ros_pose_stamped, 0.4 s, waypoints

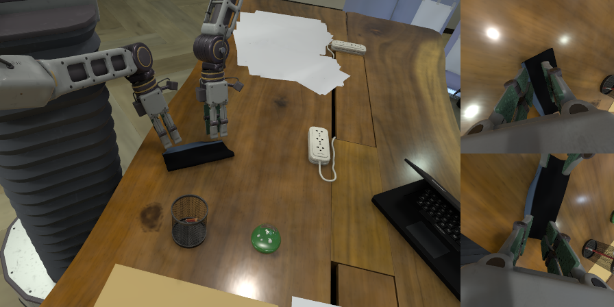R 239 277 64, 37 23 -90, 92 -17 34, 28. L 265 415 61, 33 -6 -94, 93 -16 34, 28. Camera 922 -29 717, -58 44 -69, 54 84 9
right_pose: {position: {x: 0.2393, y: 0.2771, z: 0.0641}, orientation: {x: 0.733, y: 0.642, z: 0.222, w: 0.039}}
right_gripper: {position: 0.0278}
left_pose: {position: {x: 0.2653, y: 0.4147, z: 0.0609}, orientation: {x: 0.754, y: 0.635, z: 0.110, w: 0.132}}
left_gripper: {position: 0.0280}

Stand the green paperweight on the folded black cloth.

right_pose: {position: {x: 0.2411, y: 0.2258, z: 0.1239}, orientation: {x: 0.733, y: 0.642, z: 0.222, w: 0.039}}
left_pose: {position: {x: 0.3130, y: 0.4054, z: 0.0934}, orientation: {x: 0.757, y: 0.637, z: 0.097, w: 0.113}}
left_gripper: {position: 0.0680}
